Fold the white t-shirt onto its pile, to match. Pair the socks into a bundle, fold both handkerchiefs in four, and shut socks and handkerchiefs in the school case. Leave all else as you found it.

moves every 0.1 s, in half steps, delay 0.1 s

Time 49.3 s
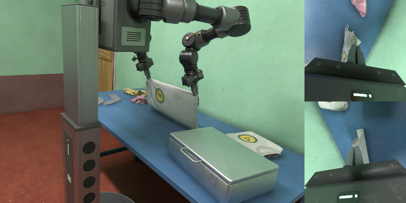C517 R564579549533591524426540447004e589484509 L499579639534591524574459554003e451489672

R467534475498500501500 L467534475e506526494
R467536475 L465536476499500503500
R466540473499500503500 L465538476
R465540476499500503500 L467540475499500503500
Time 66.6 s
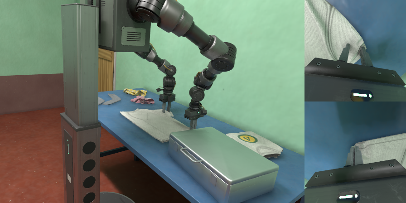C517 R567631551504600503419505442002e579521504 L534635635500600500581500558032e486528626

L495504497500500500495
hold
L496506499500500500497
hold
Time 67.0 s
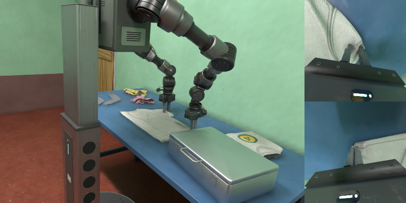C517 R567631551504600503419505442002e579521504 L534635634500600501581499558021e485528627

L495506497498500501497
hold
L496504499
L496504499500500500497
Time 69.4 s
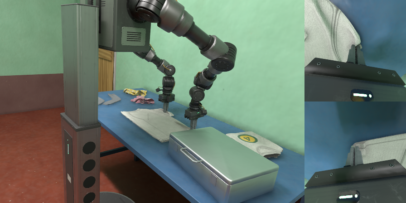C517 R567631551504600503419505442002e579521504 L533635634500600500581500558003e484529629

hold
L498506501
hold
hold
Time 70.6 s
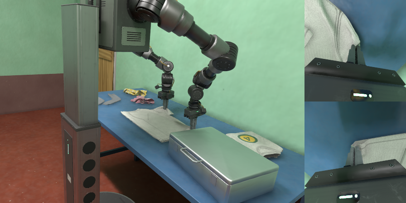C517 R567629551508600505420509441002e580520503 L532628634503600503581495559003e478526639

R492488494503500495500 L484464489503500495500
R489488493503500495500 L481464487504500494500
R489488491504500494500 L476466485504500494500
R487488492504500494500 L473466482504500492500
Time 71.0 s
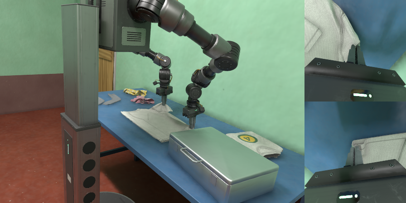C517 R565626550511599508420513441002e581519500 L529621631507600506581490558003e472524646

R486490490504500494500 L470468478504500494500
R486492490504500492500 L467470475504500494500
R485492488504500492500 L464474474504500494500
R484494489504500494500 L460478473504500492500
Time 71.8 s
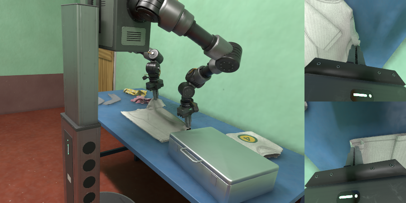C517 R559622545520597515422525443002e582521495 L513609621518598513579478557003e461523655

R485502488504500494500 L455502466504500492500e500498500
R485504488504500494500 L456506468506500492500e496512495
R484506489506500492500e494510496 L456510470506500494500e485532488
R484506490506500492500 L458516469506500494500
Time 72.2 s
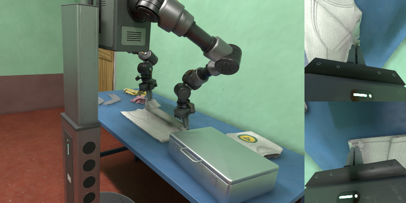C517 R555623543524595518423530444002e581523493 L504609614523596517577471556003e459524655

R487508492504500494500 L462520473506500492500
R489508493504500494500 L465524476504500492500
R489510493504500494500 L468526479504500494500
R489510493504500494500 L470528480506500494500
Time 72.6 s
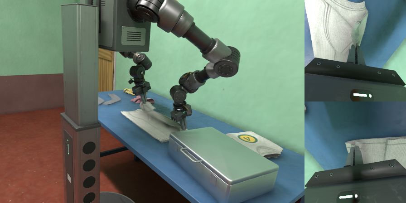C517 R553625541529593521425536445002e580525492 L495613608528594520576465555003e455532651

R492510494504500494500 L475530483506500494500
R494510496504500494500 L478532484504500494500
R494510496504500494500 L483530487504500492500
R495510497504500494500 L487528492502500493500
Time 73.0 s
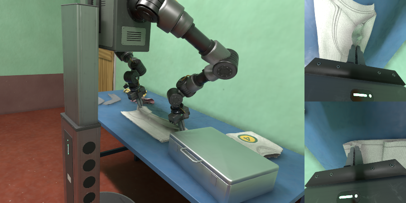C517 R551627540533591524426541446002e578527491 L490620604532592524574460554003e451537649

R497510497504500494500e495510497 L489528493503500495500
R499510498e494510494 L494526494503500495500
R499510498503500497500e494508496 L494526496503500495500
R500508500503500495500e496506499 L497522499503500497500
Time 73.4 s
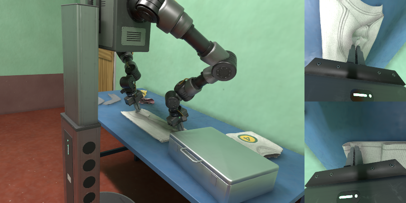C517 R550629539536590526428545447002e577529491 L487627602536589527572455553003e458534648

R500506500503500495500e496508499 L498520501503502497500
R498502501e499504498
hold
R500500500 L500500500
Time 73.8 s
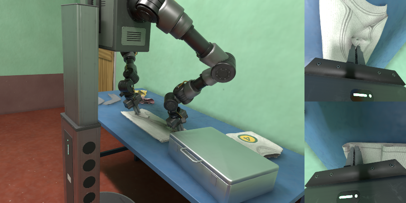C517 R550630539538588527429547448002e576531490 L487630603538588528572453552003e462533646

hold
hold
R494498496
R489496493
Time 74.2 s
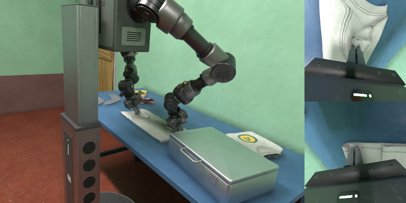C517 R550630539538588527429547448002e576531490 L487630602538588528572453552003e462533646

R488496489 L497498499
R488498489501500502500
R489498491 L497500499
R491498492 L497500499
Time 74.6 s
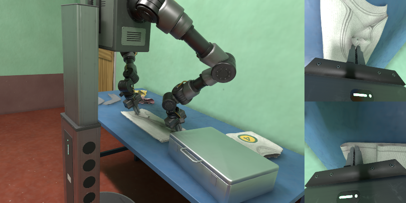C517 R547630537537588528428547448002e576530490 L487630602538588528572453552003e461534646

R491500490
R489502493 L497498499
R489502493
R489502491 L497500499
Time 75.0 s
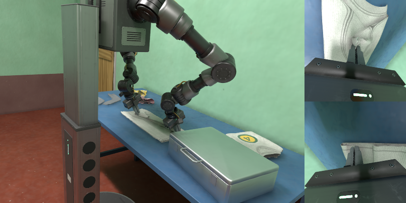C517 R545630535537588528428547448002e576531490 L486630602538588528572453552003e461534646

R491504492 L497500499
R492504494
R494502496
hold
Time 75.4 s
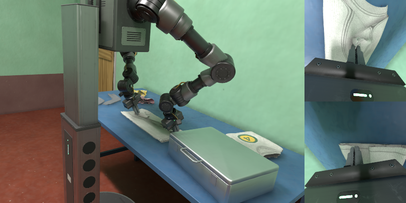C517 R543631534537589528428547448002e576531492 L486630602538588528572453552003e461534646

hold
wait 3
R499500498500500500514 L497498499500498500514
R499498498499500498513 L497496499
R497496499 L496496499498500501500
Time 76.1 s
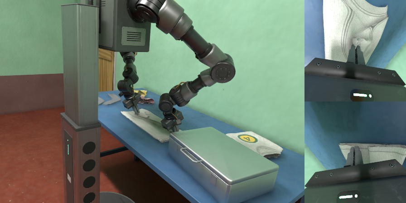C517 R543631533537589528428546448011e576531492 L486629602538588528571453552003e460535647

R495496497500500500504 L497496497498500501516
R497496497 L496496495
R499494498499500503507 L494498494499500503500
R497494497 L489496493
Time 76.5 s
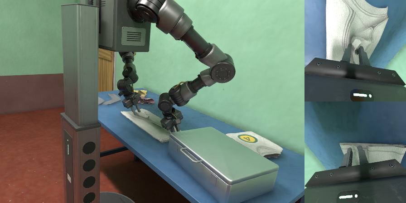C517 R543630533538588527428547448020e576531492 L485629601537589527571454553022e459535647

R494492496499500503500 L487496492499500503500
R493490498497500503500 L484496489499500503500
R495488497497502503504 L481498487497500503504
R494486496497502503500 L481496487497500505500
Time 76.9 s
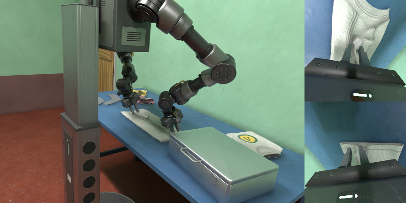C517 R542628532536590526428544447022e576532487 L482628599535590526572456553022e455537647

R492484496497500505500 L485494488496500506506
R490480501496500508500 L489490491496500506500
R493476504494500508504 L492482496494500506500e445524499
R493474504494502508500e457544453 L494476500494500508500e429536488
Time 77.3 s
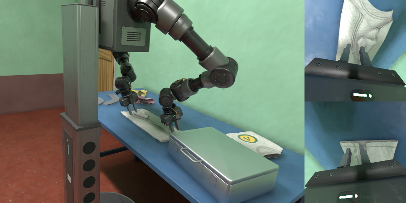C517 R540625532532592524426540447026e573535478 L479627597532592523574461554028e447541648

R493472504494502508500e455544485 L495472504494500508504e425548470
R492472507494502508500e464538518 L493474504492500509500e472530473
R489474512495504510500e492514559 L495476504494500508500e554488497
R490476516494504508503e537464606 L500474506496500508500e615440523
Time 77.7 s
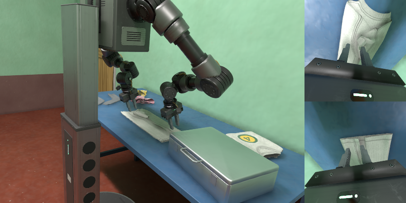C517 R538618533526594520423533446030e565544473 L477621597526595518576469556032e434548644

R494476515492504509500e550438620 L499474515495500510500e609426531
R494474513490506509500e542438608 L496472520496500512503e573432531
R484472514491508511500e527444594 L496472518494502513500e547442529
R477470518493510511503e518448587 L497468518494504513500e535440530
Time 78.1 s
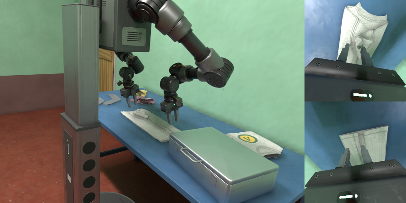C517 R536613536520597515419525448033e573535493 L477615600520597514578475557035e453536649

R475472521493512511500e509456577 L499470523494506513500e525436532
R477472525493512511500e505456572 L507468527494508513500e520432535
R476472529493512511500e502454569 L510470530493508511500e514432535
R472472530494514513503e497454568 L511468532493508511504e507432534
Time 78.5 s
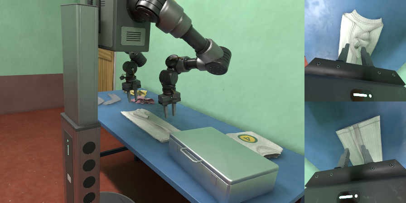C517 R531607540513599510413516454036e575525510 L477609604512599509582485555035e459523656

R466472532494518513500e495454567 L512468536493510511500e495436531
R465474535493518511500e490454564 L510468537493512511500
R464474537493518511500e486450566 L513468540493512511500
R464476537493518511500e485448564 L516470541493512511500
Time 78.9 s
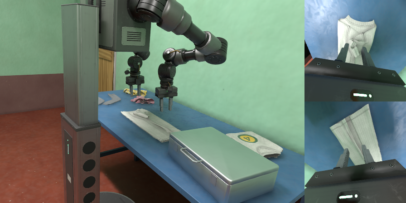C517 R525601547506600504407507464039e574515524 L480602612505600504587494549039e458510663

R478484524494512508500e490462541 L511480528
R492494509e497482516 L504492511499502503500
Re501496502
hold
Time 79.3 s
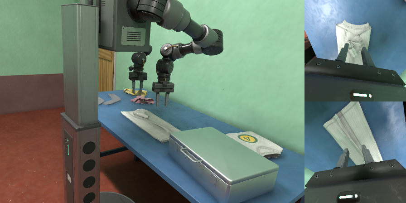C517 R520598552501600500404501472039e572507533 L482598618500600500590500544039e456504667

hold
L500500500
L508506497500508500503
L523520488500522500500
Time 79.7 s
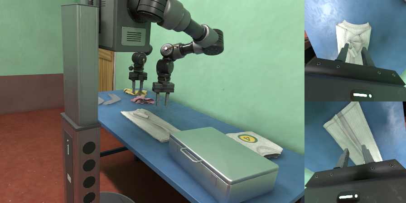C517 R520598552500600500404500472039e572507533 L482598617500600500590500544039e457504666

R500500500 L536530482500534500495
L540532481500536500500
L536532482500536500491
L532530483500534500500
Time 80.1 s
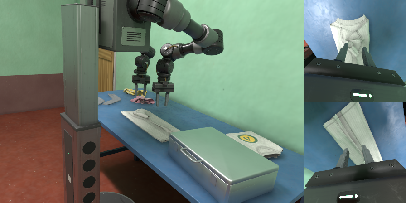C517 R520598552500600500404500472039e572507533 L488603614500600500597500524040e462507662

L530530484500532500500
L529530484499532498500
L527528485499530498500
L525528487500528500500
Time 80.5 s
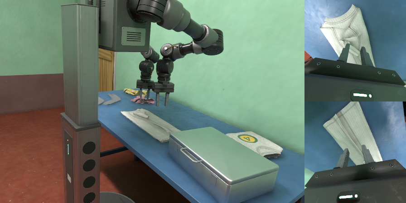C517 R520598552500600500404500472039e572507533 L495611611500600500600500497033e468512656

L520528489500528500497
L516528491499526498507
L512528492499524498500e513510483
L509526495500522500500e514506485
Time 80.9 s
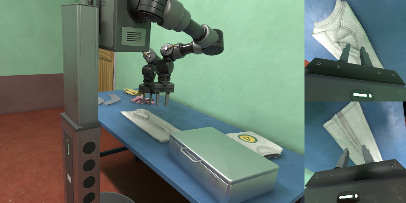C517 R520598552500600500404500472039e572507533 L499616609500600500598500479030e471515653

L505526496500520500500
L501528497500520500500
L499528498500520500500
L497530499502520499500
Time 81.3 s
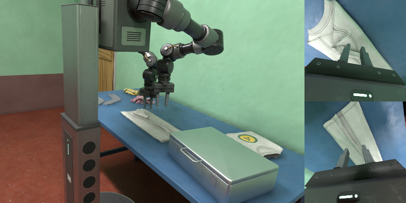C517 R520598552500600500404500472039e572507533 L501622608499600500593500464030e473517650

L499530498501518497500
L499526496499516498500
L497522497500514500500
L497516497500510500500
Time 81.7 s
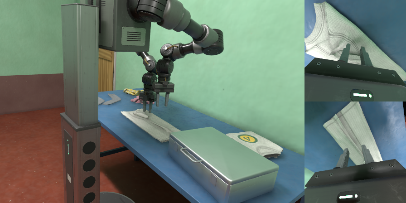C517 R520598552500600500404500472039e572507533 L500629607500600500587500450030e474521647

L496510495500506500500
L493506492
L489502487
L486502482
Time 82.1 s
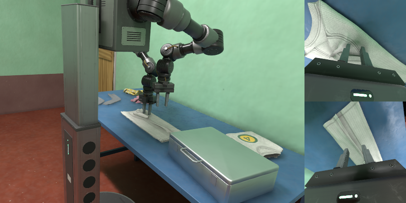C517 R520598552500600500404500472039e572507533 L500631606500600500585500447030e474522646

L484502478
L481500475
L480500473
L480500473
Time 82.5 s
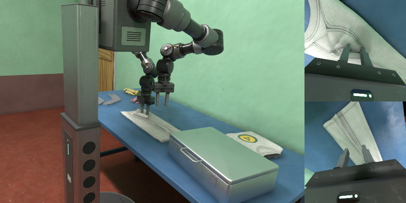C517 R520598552500600500404500472039e572507533 L496631601500600500585500447030e473524645

L478500471
L479500473e505506490
L481500475
L484500476
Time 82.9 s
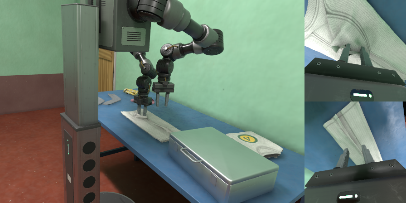C517 R520598552500600500404500472039e572507533 L492631596500600500585500447030e473526643

L481500475
L480500477
L479500475
L481500475
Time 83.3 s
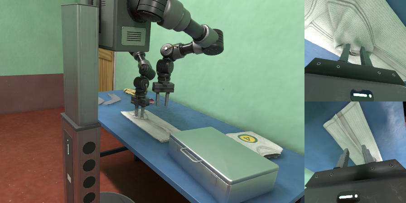C517 R520598552500600500404500472039e572507533 L487631590500600500585500447030e473529641

L484500476
L482500478
L486500482
L488500483
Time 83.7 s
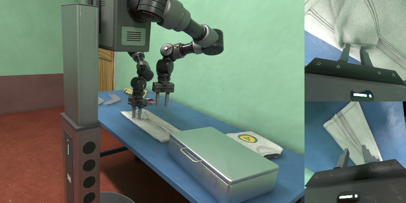C517 R520598552500600500404500472039e572507533 L484631585500600500585500447030e474531639

L491498484
L494492487
L494480489500502500500
L496470489
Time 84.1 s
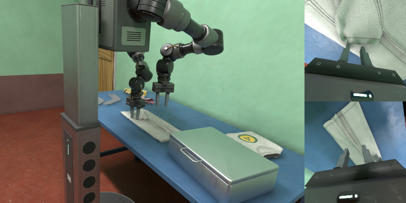C517 R520598552500600500404500472039e572507533 L482630582500600500585500447030e474531637

L497462491500504500500
L497456492500504500500e525474498
L499462496500504500500
L501480497
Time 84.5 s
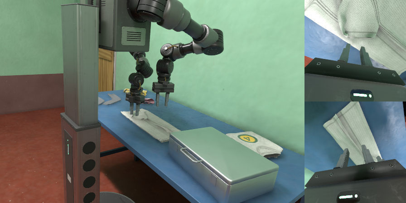C517 R520598552500600500404500472039e572507533 L481623580500600500583500445030e477528637

hold
hold
hold
R503494497501488497500e503484508 L513484508500500500504
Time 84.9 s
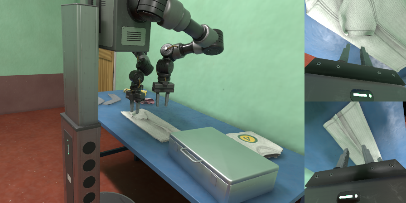C517 R520598552500600500404500472039e572507533 L481620580500600500583500444030e479526637

R508490491501474497500e504466513 L527466518500502500500
R511488490501468497500e507468508 L537460524
R512490492501468497503 L539462523501502502500
R510490492501468497500 L541462522501502502500
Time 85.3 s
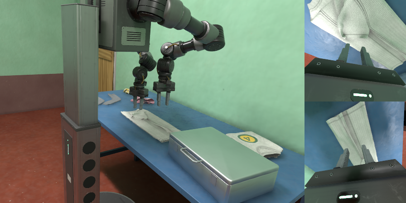C517 R521596551502600501411502455039e573502535 L487614584500600500582500443034e481521640

R510490492499468498500 L544462524500504500500
R510490492499468498496 L545464523
R509490495501468497494 L547466522500502500500
R509490497501468497500 L550468524500502500504
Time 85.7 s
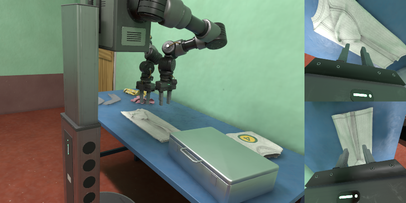C517 R524594549503600502424504435042e575500534 L497606589500600500581500441034e484512642

R511492496501468496500 L550470524
R511492496501468496500 L554470524500502500500
R510492499499470496500 L556470524500502500497
R509492501499470496500 L562470522500502500500
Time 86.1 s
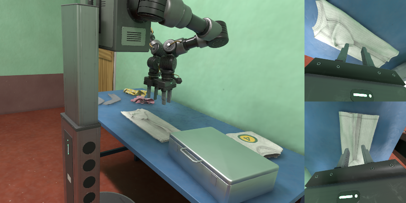C517 R526592549505600504442506419036e576498533 L508599594500600500580500440038e486505644

R509492501501468497500e504484499 L572472521500504500500
R509492501501468497500 L583472517
R507494502499468496500 L593472514500502500500
R508494504499468496500 L595472509502502499500e537468460
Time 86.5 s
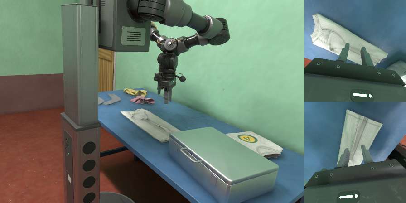C517 R528590549507600505465507406036e576495533 L527593598499600500579500438035e492497640

R508494506501468496500 L590476506502502499500e539468453
R506494506501468496500 L578480500
R506494506499468496500 L563484494499502498500
R509492508499468496500 L546490491499502498500
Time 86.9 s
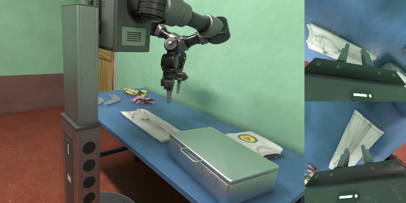C517 R530589550508599507489508401036e577493533 L544588598499600500578501437035e500492630

R509494508501470496500 L533494491
R507494508501468496500 L528496489
R509494510499468496500 L527496487
R510494511501468496500 L527494487500502500500
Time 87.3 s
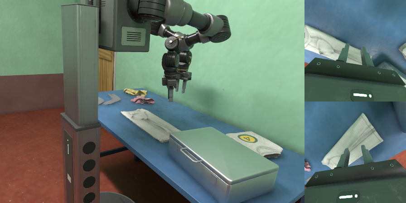C517 R531588552510599508510507401036e577492533 L550587596500600500578500437035e503491625

R510496511501468496500 L525494487
R510496511500468494500 L523496488
R512494511500470494500 L521498487
R511494513498468494500 L519498487
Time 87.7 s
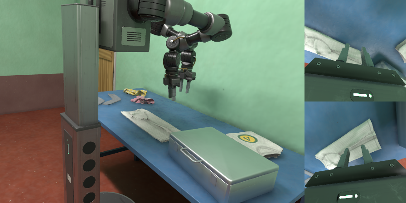C517 R534587555511599511536506407036e578490532 L556586593499600500577500436035e506491617

R511496515499468496500 L519496487
R511496515501468496500e501488497 L518496490
R511496515500468494500 L516498491502502499500
R509496516500468494500 L512500492
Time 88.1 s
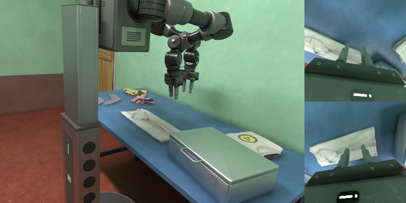C517 R536586558512598513555504417036e579488532 L559586591499600500577500436035e508491612

R510496518500470494500 L510498492
R511496520500470494500 L508498493
R509496520501470496500 L506498494
R506498511499482498500 L503500497
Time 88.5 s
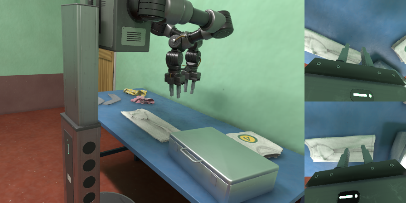C517 R538585562513598516575501433036e579487531 L561585589499600500576501436035e509491608

R503500503499494498500
hold
hold
B499500499
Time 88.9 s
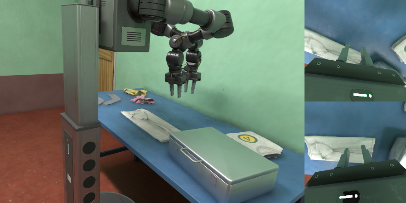C517 R539585563513598516577500436036e579486531 L562585589500600500576501436035e509491607

B492500489
B478501473
R496498493 L497496492 B464501455
L492492484 B456502445
